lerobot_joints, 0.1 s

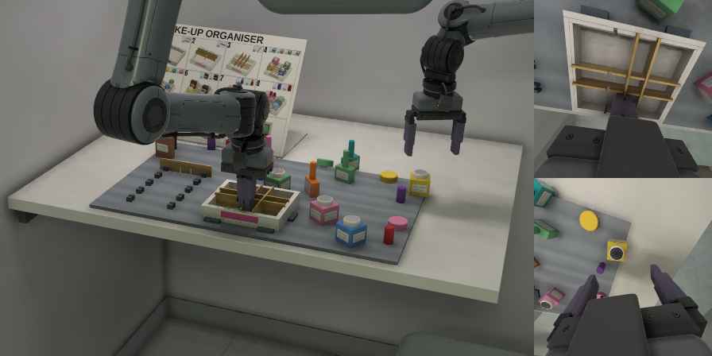R joints 9 59 -44 120 -76 -43 129, 258 -296 126, 0 0 -100, 0 -100 0, 94. L joints -25 18 -39 111 16 -80 -1, 191 115 41, 0 0 -100, -46 -89 0, 2. Torso joints 585. Base. Camera -1319 312 767, 90 -14 -40, -14 -99 3
{"right_j1.pos": 8.7, "right_j2.pos": 59.5, "right_j3.pos": -44.4, "right_j4.pos": 119.7, "right_j5.pos": -76.3, "right_j6.pos": -42.7, "right_j7.pos": 128.9, "right_grip.pos": 100, "left_j1.pos": -25.5, "left_j2.pos": 18.3, "left_j3.pos": -38.5, "left_j4.pos": 111.3, "left_j5.pos": 16.0, "left_j6.pos": -80.1, "left_j7.pos": -1.2, "left_grip.pos": 3, "t1.pos": 585.0, "forward.pos": 0.0, "left.pos": 0.0, "turn_left.pos": 0.0}

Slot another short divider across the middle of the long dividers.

{"right_j1.pos": 8.7, "right_j2.pos": 59.5, "right_j3.pos": -44.4, "right_j4.pos": 119.7, "right_j5.pos": -76.3, "right_j6.pos": -42.7, "right_j7.pos": 128.9, "right_grip.pos": 100, "left_j1.pos": -25.4, "left_j2.pos": 18.3, "left_j3.pos": -38.5, "left_j4.pos": 111.3, "left_j5.pos": 15.8, "left_j6.pos": -80.1, "left_j7.pos": -1.3, "left_grip.pos": 15, "t1.pos": 585.0, "forward.pos": 0.1, "left.pos": 0.1, "turn_left.pos": 0.0}
